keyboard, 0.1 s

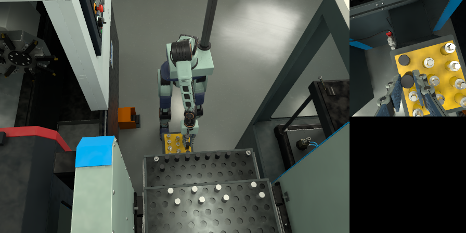R 142 1624 674, 2 97 -26, -100 0 -8, 24. Base. Camera 1723, 3 88 47, 100 -4 0

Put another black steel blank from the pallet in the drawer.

> d4 r15 x10
